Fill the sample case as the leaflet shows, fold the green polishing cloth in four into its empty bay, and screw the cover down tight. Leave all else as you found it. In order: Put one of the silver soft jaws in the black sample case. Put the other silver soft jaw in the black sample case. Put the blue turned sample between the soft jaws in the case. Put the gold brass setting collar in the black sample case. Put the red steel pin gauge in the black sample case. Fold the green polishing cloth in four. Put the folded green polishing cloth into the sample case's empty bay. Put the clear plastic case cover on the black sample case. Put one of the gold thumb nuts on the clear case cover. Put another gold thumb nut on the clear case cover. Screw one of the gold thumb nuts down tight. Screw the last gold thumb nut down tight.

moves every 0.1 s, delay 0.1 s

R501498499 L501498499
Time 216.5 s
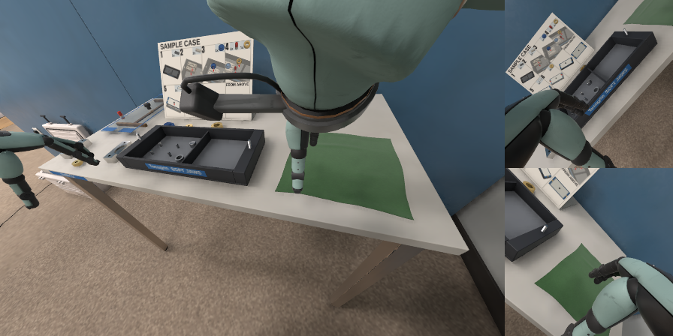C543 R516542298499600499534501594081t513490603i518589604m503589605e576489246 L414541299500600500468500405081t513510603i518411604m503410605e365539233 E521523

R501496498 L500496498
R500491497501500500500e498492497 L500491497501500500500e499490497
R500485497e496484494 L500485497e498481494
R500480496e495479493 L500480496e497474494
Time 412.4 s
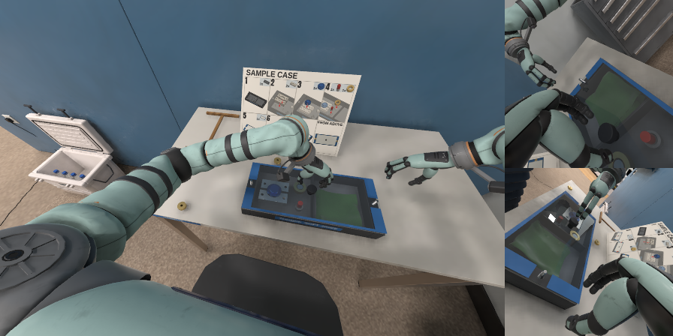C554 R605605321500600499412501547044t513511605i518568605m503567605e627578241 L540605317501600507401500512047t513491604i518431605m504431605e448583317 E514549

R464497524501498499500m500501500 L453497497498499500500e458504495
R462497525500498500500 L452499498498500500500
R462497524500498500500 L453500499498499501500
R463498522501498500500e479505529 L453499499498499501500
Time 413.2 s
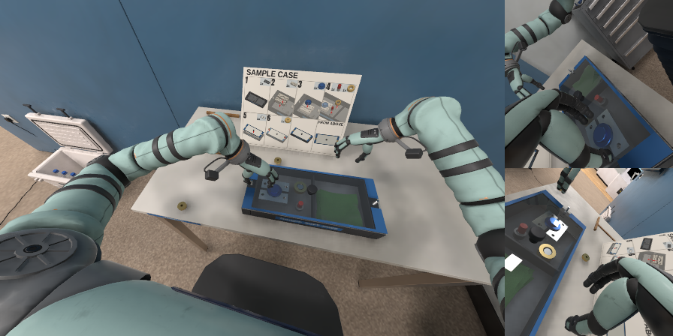C554 R573605341501600498409502542045t512510605i518568605m503568605e613580266 L501603315501600502400501509047t513491604i518431605m504431605e410581308 E514549

R460502515500499500500 L452506497499503501500e460494469
R461502514 L451506497499504501500e461491467
R462503514 L451505498500505501500
R461504514501499501500 L453506497500505501500
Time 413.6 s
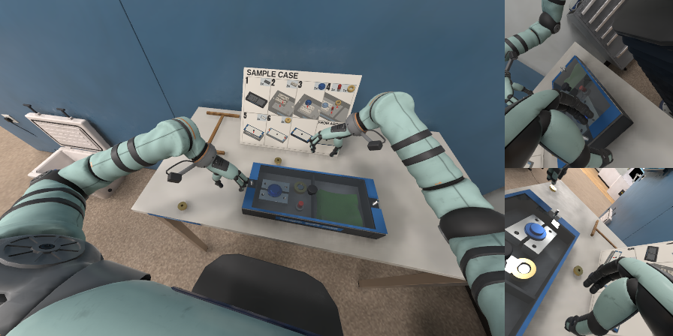C554 R556607349501600498408502540045t512510605i518568605m503568605e603581276 L480606314501600501401501513047t513491604i518431605m504431605e392578294 E514549

R462505514 L455507497500505501500i500501500m499501500
R466505513 L457507497500505501500
R470503513501500500500 L459506497499505501500
R472505511501499500500 L462505496499504501500e486489475
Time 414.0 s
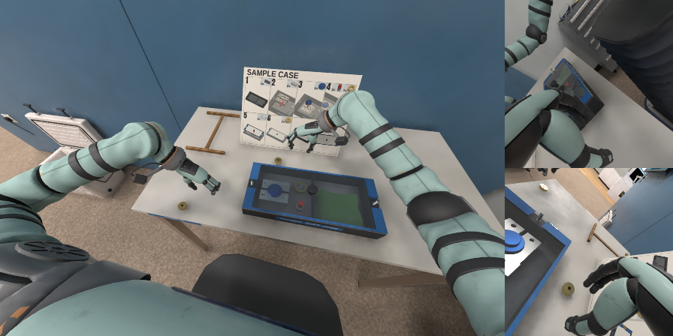C554 R539609355501600498408501539045t512510605i518568605m503568605e591580283 L460609313501600501402500521047t513491604i518431605m503431605e379571279 E514549

R474508510 L465505496500504501500t500499500
R480513507 L470510496500504501500
R487518504 L475516496
R493520502 L483519497500501501500
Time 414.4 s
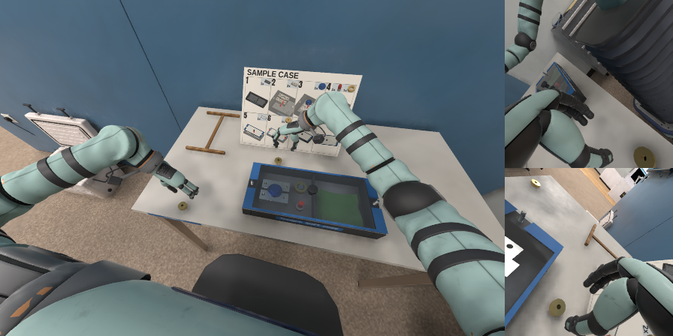C554 R527614360501600498407501538045t512510605i518568605m503568605e580580288 L445613312501600500404500527046t513490604i518431605m503431605e374567268 E514549

R497519501 L491521497
R498517500 L494519498
R499514500 L495516499
R499511499 L497512499
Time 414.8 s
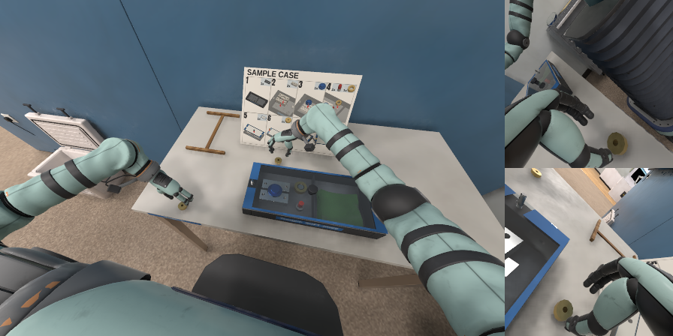C554 R525623361501600498408501538045t512510605i518568605m503568605e576583287 L439622311500600500404500528046t513490604i518431605m503431605e374571264 E514549

R499509498 L499509498
L500504498
R501500499 L500500499
hold
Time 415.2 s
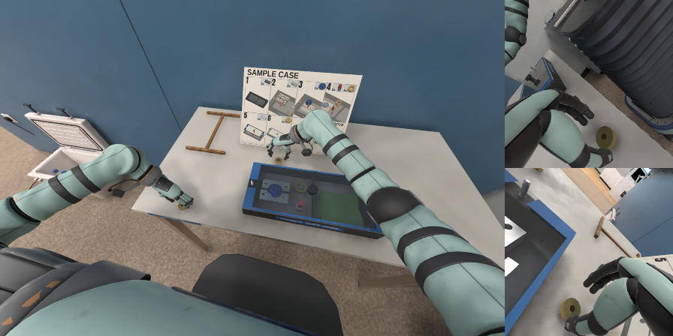C554 R524627361501600499408501538045t512510605i518568605m503568605e575584287 L438627311500600500404500528046t513490604i518431605m503431605e375574263 E514549

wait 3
R501497498 L502498499
L503498499
hold
hold
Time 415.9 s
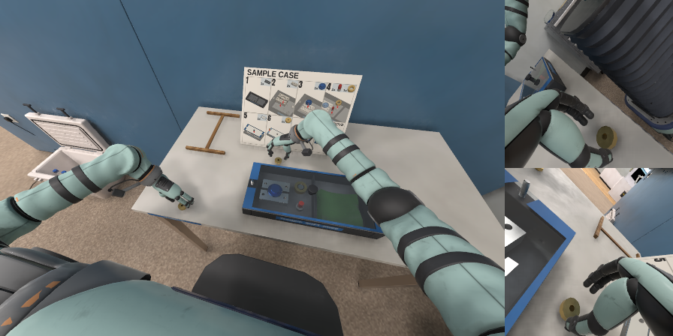C554 R524627361501600499408501538045t512510605i518568605m503568605e575584287 L438627311500600500404500528046t513490604i518431605m503431605e375574263 E514549

hold
R502503500 L499502497
R503508501 L498505496
R503509500 L498506496
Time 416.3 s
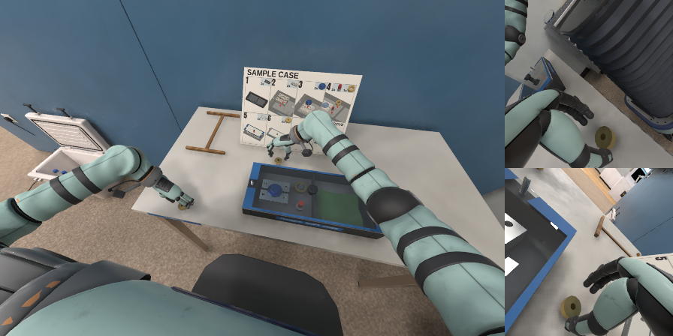C554 R524628362501600499408501538045t512510605i518568605m503568605e575584287 L438628311500600500404500528046t513490604i518431605m503431605e375574263 E514549

R502509500 L498507497
R501508499 L499506498
R500505499 L500503499
R500502499 L501501499
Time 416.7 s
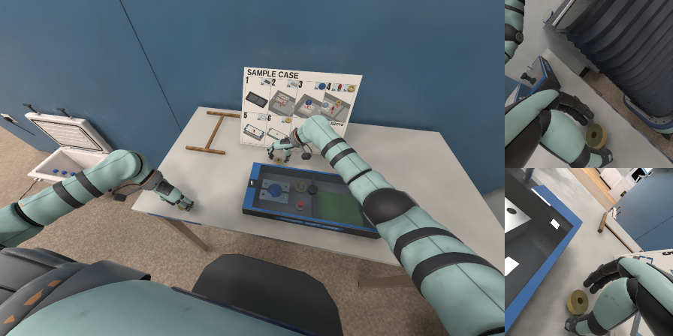C554 R525633362501600499408501538045t512510605i518568605m503568605e573585287 L437631310500600500404500528046t513490604i518431605m503431605e375576261 E514549

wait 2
L500498499
R501499498t500501500 Lt500498500i500502500m500502500
R501499497t500505500i500497500m500498500 L502498500t500495500i500503500m500501500
R501500496t500502500i500499500 L503498500t500498500i500502500m500501500
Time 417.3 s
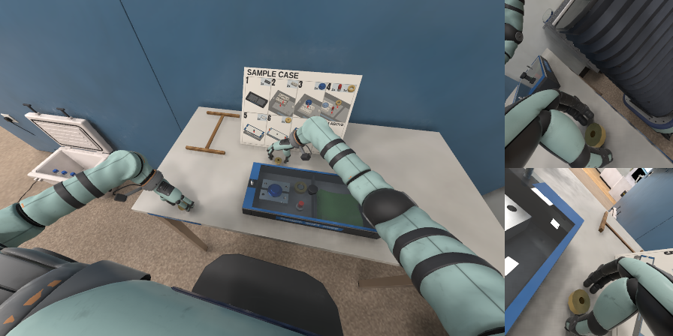C554 R525634362501600499408501538045t512510605i518568605m503568605e573585286 L437631310500600500404500528045t513490604i518432605m503432605e375576261 E514549

Rt500504500i500497500 L503498499
Rt500499500i500501500
hold
Rt500500499i500499500 Lt500499500i500501500m500502500
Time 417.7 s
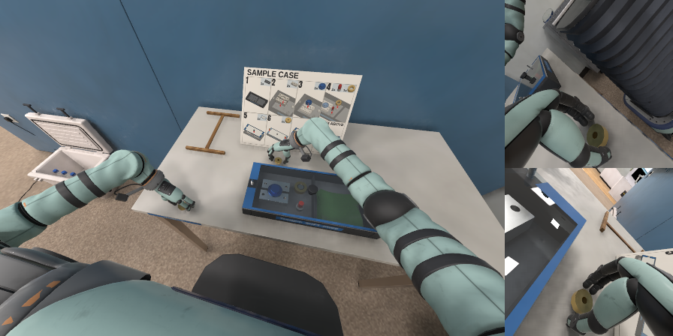C554 R525634361501600499408501538041t513513605i518567605m503566605e573586286 L438631310500600500404500528042t513487604i518434605m503433605e376577262 E514549

Rt500501500m500499500 Lt500497500i500502500m500501500
Lt500499500i500501500m500502500
Rm500499500 Lt500497500i500502500m500501500
Rt500502500i500497500m500497500 Lt500494500i500504500m500502500
Rt500505500i500495500m500495500 Lt500496500m500504500
Ri500495500m500495500 Lt500497500i500504500m500504500
Rt500505500i500495500m500495500 Lt500497500i500504500m500504500
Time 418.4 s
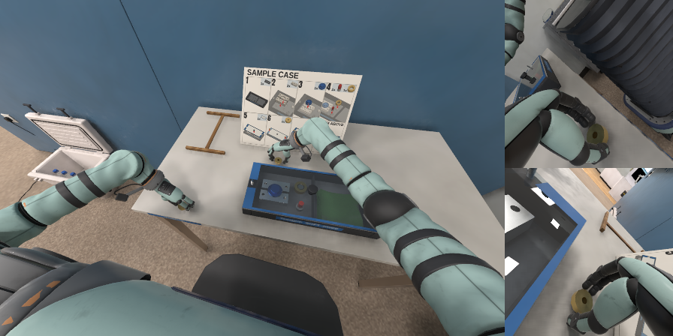C554 R525634361501600499408501538035t513515605i518563605m503563605e573586286 L438631310500600500404500528032t513482604i518438605m503436605e376577262 E514549

Rt500504500i500495500m500495500 Li500504500m500504500
Rt500504500i500495500m500495500 Lt500497500i500504500m500504500
Rt500502500i500499500m500495500 Lt500500501i500504500m500504500
Rt500501500i500498500m500499500 Lt500502500i500499500m500504500
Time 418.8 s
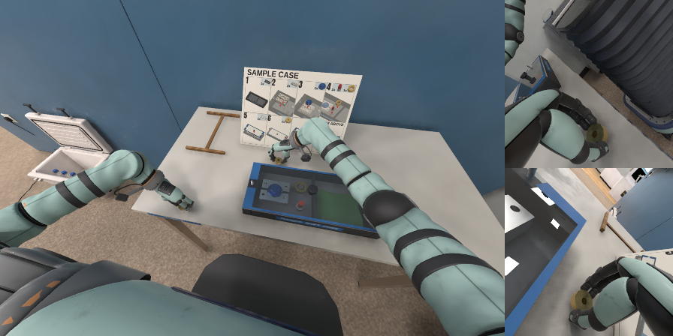C554 R525634361501600499408501538026t513519605i518558606m503557605e573586286 L438631310500600500404500528026t513480604i518442605m503441605e376577262 E514549

Rt500505499i500496499m500499499 Lt500499500i500501500m501500500
Rt501509498i500494498m500499499 Lt500493499i500502500
Rt500507498 Lm500499500
Rt500507498i499495499m500497499 Lt500495499m500501500
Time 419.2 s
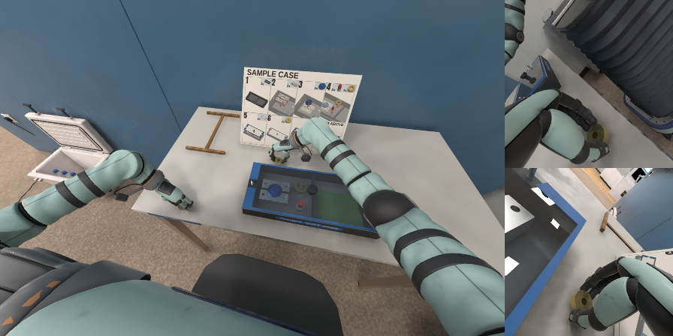C554 R525634362501600499408501538024t513520605i518557605m503557605e573586286 L438631311500600500404500528026t513481605i518443605m504442605e376577262 E514549

Li500503499m500502499
Rt501507499 Lt500495499i500504499m500503499
hold
Rt501508499i500494499 Lt500496499i500503499
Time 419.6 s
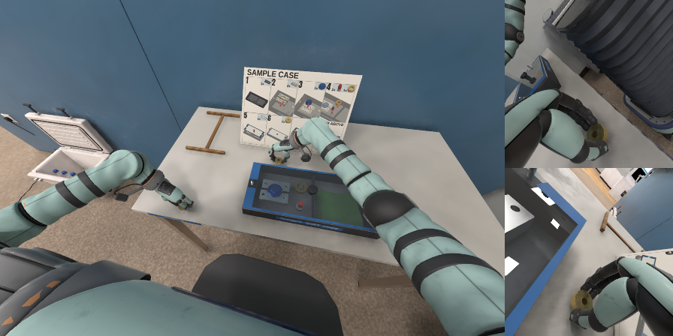C554 R525634361501600499408501538024t513520604i517557606m503556605e573586286 L438631310500600500404500528024t513480604i518443605m504442605e376577262 E514549

Lt500499500i500501500m500501500
Lt500501500i500499500m500499500
Lt500501500i500498500m500498500
Lt500502500i500498500m500497500
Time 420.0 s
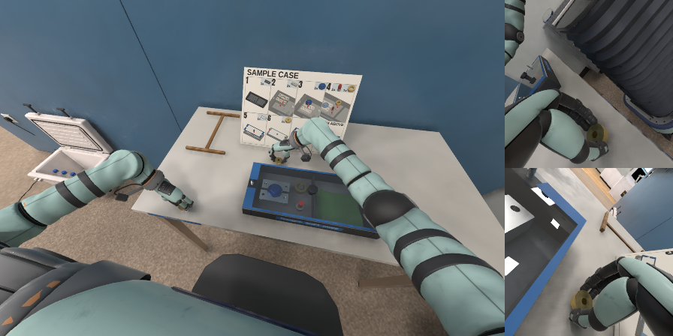C554 R525634361501600499408501538024t513520605i518557606m503556605e573586286 L438631310500600500404500528026t513480604i518443605m503442605e376577262 E514549

Rt500509498 Lt500503500i500497500m500497500
Lt500503500i500497500m500497500
Li500496500
Ri500494498
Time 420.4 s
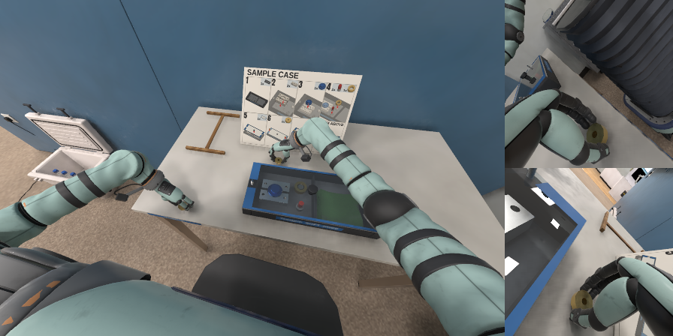C554 R525634361501600499408501538024t513520605i518557606m503556605e573586286 L438631310500600500404500528032t513483604i518439605m503438605e376577262 E514549

Lm500499500
L500499499
L501500499
L501501499
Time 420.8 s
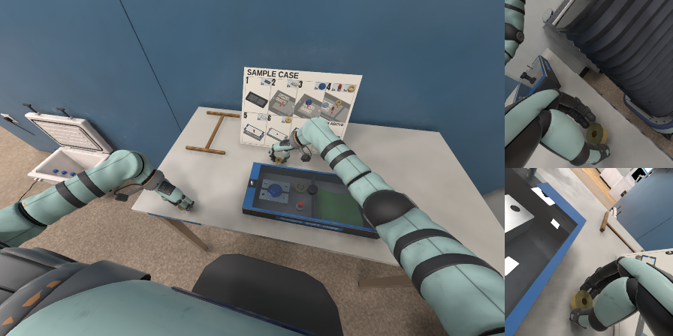C554 R525634361501600499408501538023t512520605i518556605m503556605e573586286 L438631311500600500404500528035t513484604i518437605m503437605e376577262 E514549

L501501499
hold
hold
Lt500497500i500503500m500503500
Lt500495500i500505500m500505500
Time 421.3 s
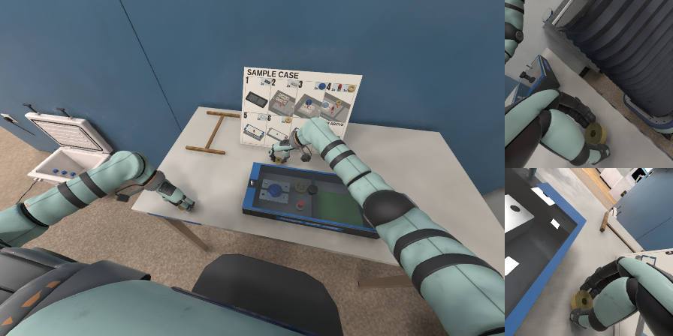C554 R525634361501600499408501538023t512520605i518556605m503556605e573586286 L438632311500600500404500528035t513484604i518437605m503437605e376577262 E514549

Lt500495500
Lt500495500i500505500m500505500
Lt500496500i500505500m500505500
Lt500500499i500501500m500501500
Lt500496499i499502499
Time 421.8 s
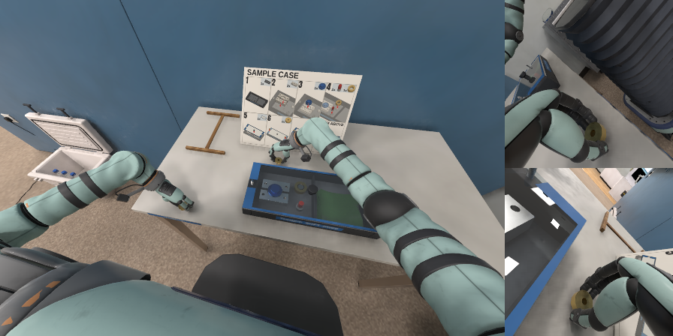C554 R525634361501600499408501538023t512520605i518556605m503556605e573586286 L438632311500600500404500528025t513480605i518442606m503442605e376577262 E514549

Lt501491498i499504499m500501499
Lm500502499
Li500505499m500503499
Rt502509498i499494499
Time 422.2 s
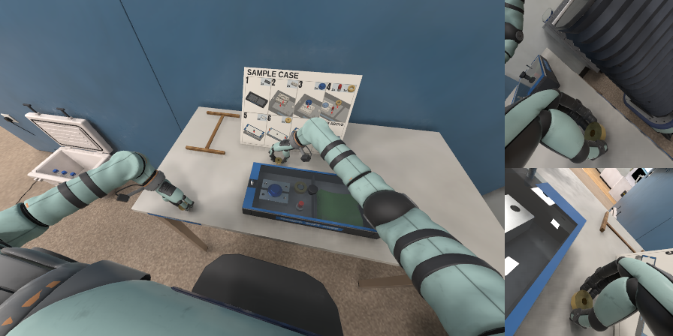C554 R525634361501600499408501538023t512520605i518556605m503556605e573586286 L438632311500600500404500528024t513479604i518442605m503442605e376577262 E514549

hold
hold
R501492499 L501494499
R501485499 L501489499500499500500
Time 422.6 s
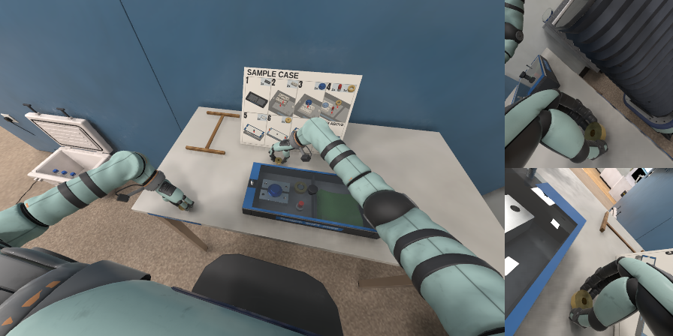C554 R525634361501600499408501538023t513520605i518557606m503556605e573586286 L438632311500600500404500528024t513479604i518443605m503442605e376577262 E514549

R502478499500499500500 L501485500500498500500e498495500
R503474498500498500500 L501483500500497499500
R504469497 L501480499500497499500
R506467496500497501500 L502476499500497500500
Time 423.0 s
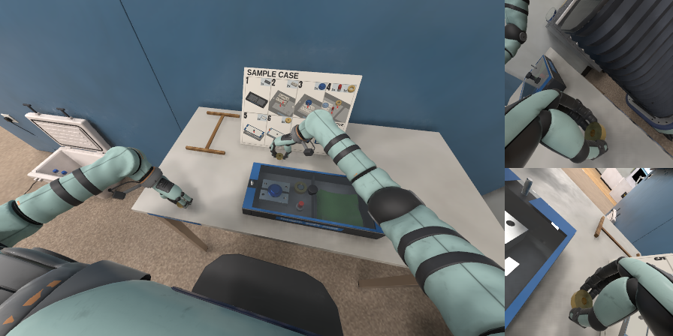C554 R526626362501600499407501537023t514520605i518557606m503556605e576584287 L438627311500600500403500525024t513479604i518443605m503442605e375575262 E514549

R516470489500492500500 L506474500500496500500
R526476482500488500500t499509498 L509475502500494500500
R534485477500486501500 L511480502500491500500
R537492474499485500500 L512486503500488500500
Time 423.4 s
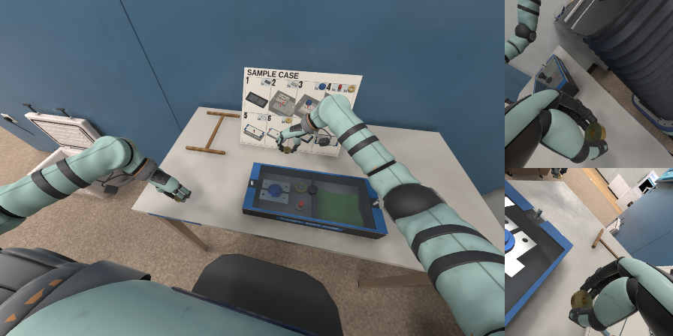C554 R532614357501600500404501527023t513520605i518557606m503556605e584581286 L440617312500600500402500519024t513479604i518443605m503442605e373568263 E514549

R538496474499484500500 L513491503500486499500
R538498474499484500500 L514493503500486499500
R538499474499484500500 L515494503500486500500
R539499475499484500500 L516495504500486500500t499492499
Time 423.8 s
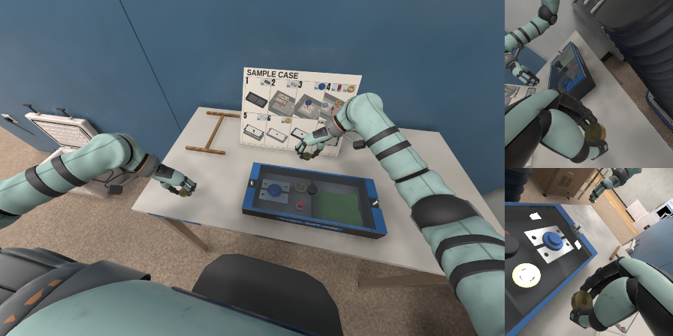C554 R548612347501600500400501504023t512521604i518557606m503557605e595581280 L446612313501600500400501498024t513479604i518443605m503442605e373566264 E514549

R540498474499484500500 L517495504500486500500
R540497473499485500500 L517495503500486500500e504506509
R538496473499485500500 L517495504501486499500e505507509
R534497474499484500500 L516495505501486499500e505505511
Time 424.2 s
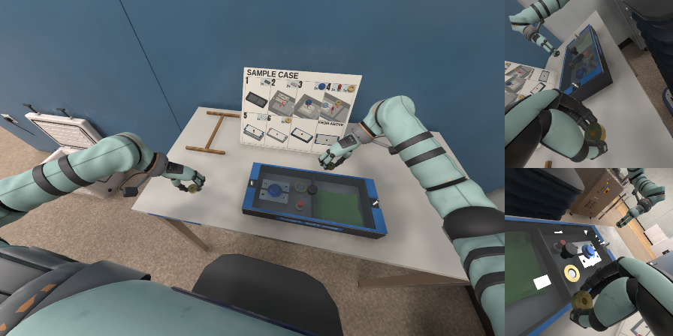C554 R565611335501600500402501480023t512521604i518557606m503557605e606580273 L453611315500600500403500477024t512479605i518443605m503442605e374567268 E514549

R525499480499483500500 L516496504500486500500e506506513
R515501487499482500500 L516497504500486500500
R509500492499481500500 L516496505500486500500
R507500493499481499500 L516495504500486500500
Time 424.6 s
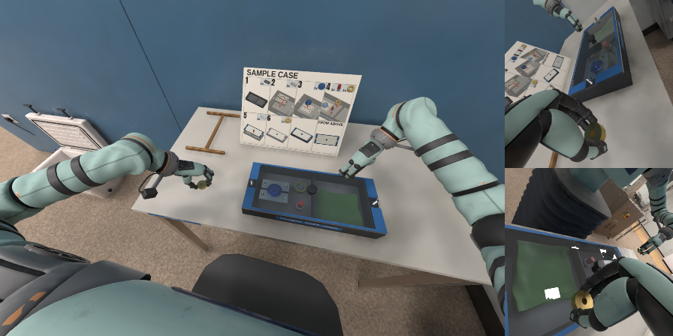C553 R576611327501600501410501456023t512521604i518557606m503557605e612576270 L460610318500600500410500456024t512479605i518443605m503442605e376569274 E514549

R507499493500482499500 L516494504501486500500t501492498
R507500492500482500500e503484505 L517493503501486499500
R507499491500481500500e504479506 L517494502500486499500
R507498491500481500500e503480506 L517495502500486500500
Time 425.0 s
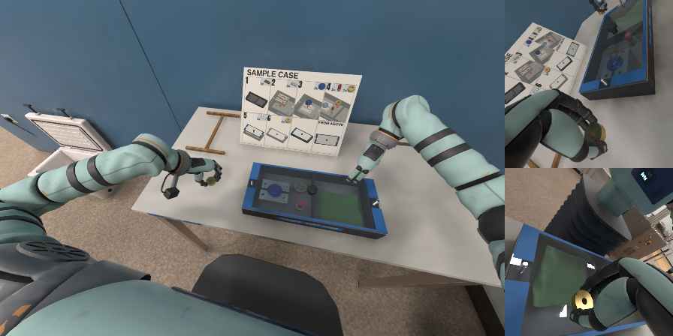C554 R579611324501600500427501432023t512521604i518557606m503557605e613571272 L468608320500600500422500438023t512479605i518443605m503442605e381573281 E514549

R507499492500482500500e502481505 L516496502500486500500
R506500492500482500500e502480505 L515497502500486500500
R505499492500482500500e501472507 L514498502500486500500
R506499492500482499500e500467507 L514499502500486500500
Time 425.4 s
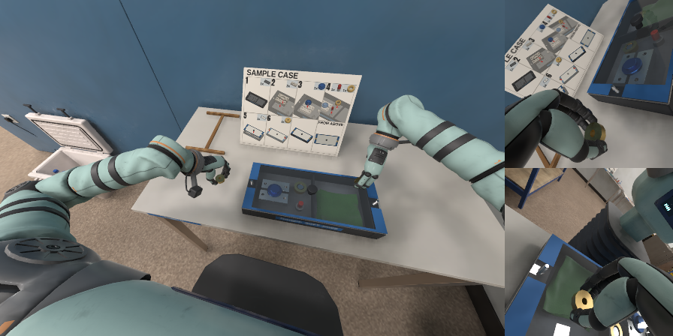C554 R582612320501600501450501414023t512521604i518557606m503557605e614562274 L475607322500600500437500422023t512478605i518443605m503442605e389579290 E514549

R507499491500482500500e499474506 L514499502501486499500
R507499491500482500500e499487503 L515499501500486499500
R507498492500481500500 L515499502500486500500
R507498492500481500500 L514500502500487501500
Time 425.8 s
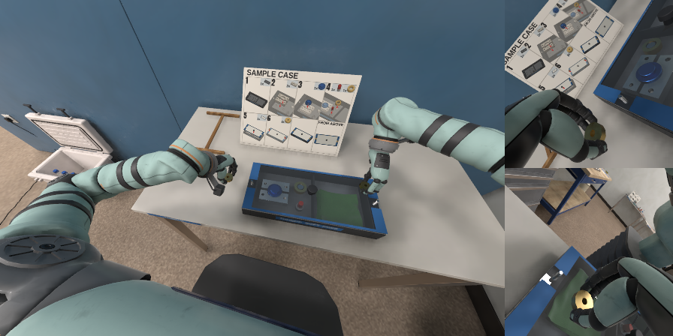C554 R585612317501600501476501403023t512521604i518557606m503557605e615551275 L481608323501600500456500410023t512478605i518443605m503442605e399584297 E514549

R506499492500482500500e500494501 L514500501500487500500
R506498493500482500500t502509498i499493498e500492501 L513500500500487500500
R506498493500482500500e500491501 L512500501501488500500
R506498493500482499500e501492499 L512499502501488500500
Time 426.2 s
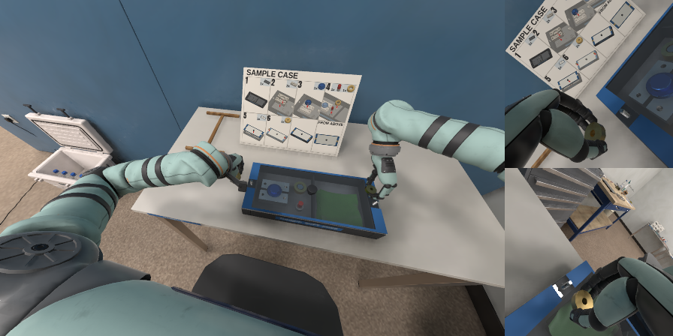C554 R588612313500600501504501400023t512521604i518557606m503557605e615549275 L488608324500600500475500403023t512478605i518443605m503442605e409587304 E514549

R505498492500483499500e501493499 L512499501500489500500
R505498492500484500500e502493498 L512500501500490500500
R505499493500485500500e502497498 L510500500500491500500
R505499494500486500500e502497498 L508500499500492500500t502492498e514492510
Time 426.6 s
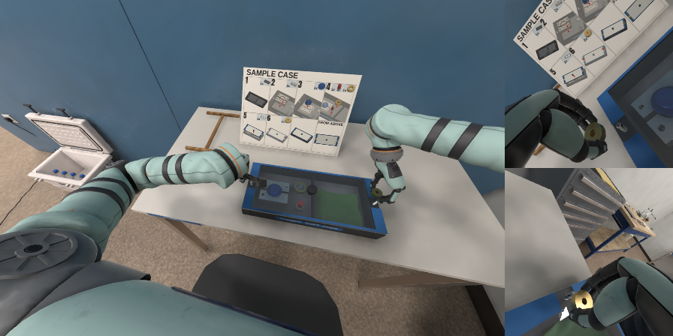C554 R591612310500600502531501405023t513520604i517557606m503556605e617545273 L493609325500600500492500400023t512478605i518443605m503442605e419587309 E514549

R503499494500488500500e501496498 L507499499500492500500e512487511
R502499494500490500500t500509498i500493498e501498498 L506499499500493500500e511487511
R502499495500491500500 L506499499500494500500e510487511
R502499497500492500500 L505499499500495499500e508487510
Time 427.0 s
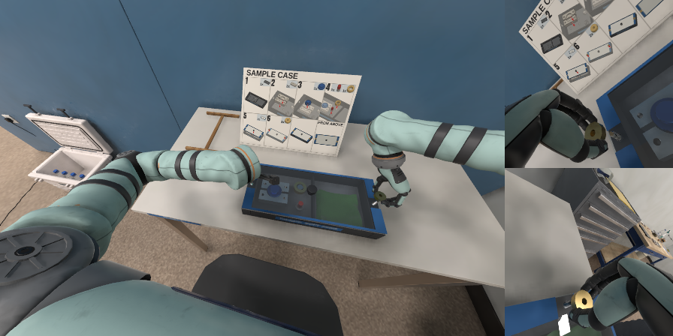C554 R593613308500600502548502413023t513520604i517557605m503556605e618544272 L497610326500600500504500400023t513478604i518443605m503442605e425582314 E514549

R502499497500493500500 L504498500500496499500e507488508
R501499497500495499500 L503498500500496500500e506489506
R500498498 Le504493503
R499498499500499500500 L500498499
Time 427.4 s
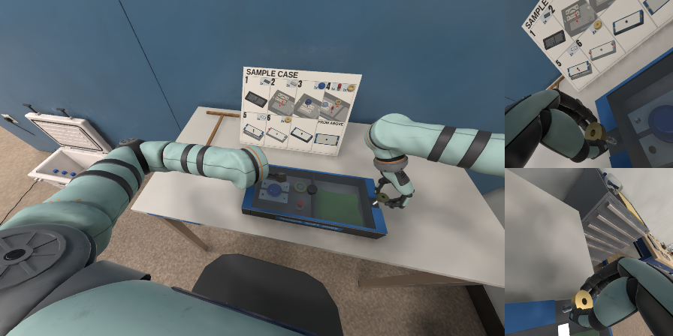C554 R594613307500600502558501418023t513520604i518556605m503556605e619544271 L499610326500600500511500401023t513478604i518443605m503442605e428576318 E514549

hold
hold
Lt500493498m501504499
hold
